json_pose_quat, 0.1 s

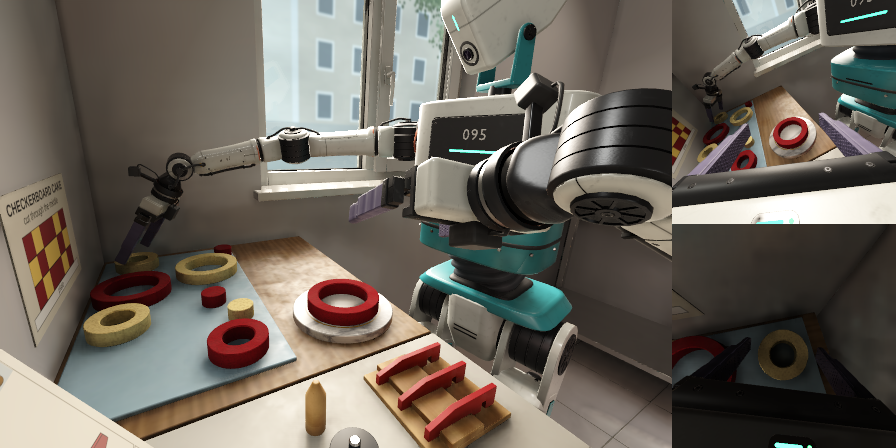R 677 -618 912, 45 -27 -85, -52 -86 0, 120. L 419 60 1102, -34 -86 -38, -88 43 -19, 128. Base. Camera 752 323 1209, -61 -75 -26, -78 62 2
{"right": {"position": [0.677, -0.618, 0.912], "rotation": [0.072, 0.926, -0.258, 0.265], "gripper": 0.120}, "left": {"position": [0.419, 0.060, 1.102], "rotation": [0.426, 0.395, -0.731, 0.358], "gripper": 0.128}, "base": [0.000, 0.000, 0.000]}

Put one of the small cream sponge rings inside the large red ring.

{"right": {"position": [0.678, -0.619, 0.900], "rotation": [0.073, 0.926, -0.258, 0.266]}}
